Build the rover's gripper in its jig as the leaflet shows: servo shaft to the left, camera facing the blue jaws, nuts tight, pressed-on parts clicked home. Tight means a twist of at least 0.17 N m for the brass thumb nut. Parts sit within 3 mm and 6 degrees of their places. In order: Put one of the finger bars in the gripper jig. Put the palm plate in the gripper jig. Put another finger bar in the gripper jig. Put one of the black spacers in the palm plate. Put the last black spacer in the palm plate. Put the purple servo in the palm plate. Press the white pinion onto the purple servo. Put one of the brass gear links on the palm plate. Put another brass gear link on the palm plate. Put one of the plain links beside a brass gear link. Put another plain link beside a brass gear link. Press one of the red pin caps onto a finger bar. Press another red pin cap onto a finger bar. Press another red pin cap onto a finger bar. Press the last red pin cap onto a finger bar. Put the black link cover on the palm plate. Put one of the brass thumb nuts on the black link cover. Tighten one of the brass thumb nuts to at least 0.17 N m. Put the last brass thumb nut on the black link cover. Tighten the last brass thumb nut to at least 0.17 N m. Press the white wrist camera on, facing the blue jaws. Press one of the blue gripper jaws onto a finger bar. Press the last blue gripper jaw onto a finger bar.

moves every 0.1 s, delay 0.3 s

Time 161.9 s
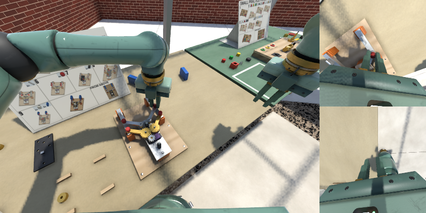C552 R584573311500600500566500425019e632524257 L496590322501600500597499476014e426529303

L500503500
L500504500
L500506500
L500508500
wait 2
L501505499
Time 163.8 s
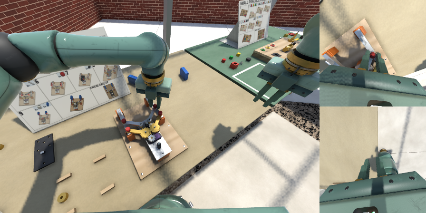C552 R584573311500600500566500425019e632524257 L496590322501600500597499476029e426529303

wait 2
L500487500
L497475498500500500504
L481475492500496500500
L464482486500492500506
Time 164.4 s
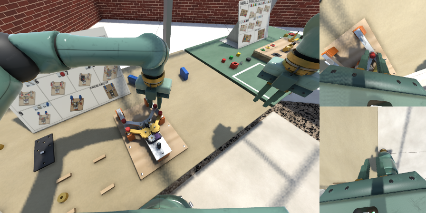C552 R584573311500600500566500425019e632524257 L496590322501600499597499476023e426529303

L454490482500490500500
L451496480500489501506
L449499479499488501500e452498476
L448500479499488501506e451502472
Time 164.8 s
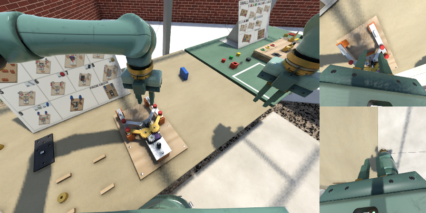C552 R584573311500600500566500425019e632524257 L486581318501600500599499484033e418522300

L448500480499488501500
L448500481499488501506
L448500480499488501500
L448500480500488501506
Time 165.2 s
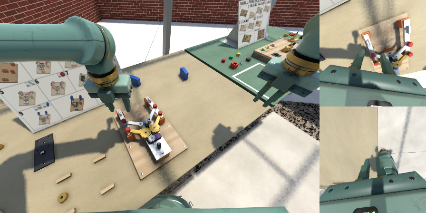C552 R584573311500600500566500425019e633524257 L461580308501600500600499504045e392521287

L449500481500489501500
L449501481499489500505
L448501481499488500500
L448501480499488501506
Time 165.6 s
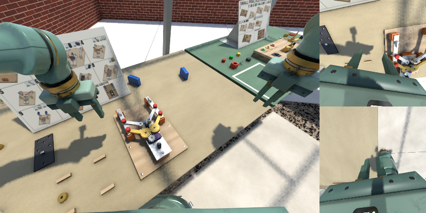C552 R584573311500600500566500425019e632524257 L442580302501600501598499519057e378522273

L448500479499488501500
L450502479499488501505
L453510480499489501500
L457521481499490501500
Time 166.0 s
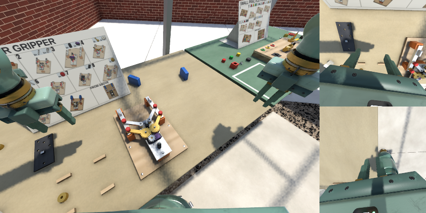C552 R584573311500600500566500425019e633524257 L419581294501600501593499536068e365529249

L468532486500492501500
L479539491500495501500
L489534495
L495525497500499501505
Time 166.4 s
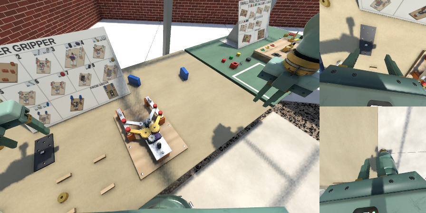C552 R584573311500600500566500425019e632524257 L400587286501600500586499550073e362539226

L499513499500500501500e501504499
L500504499
hold
L500500499500500500505
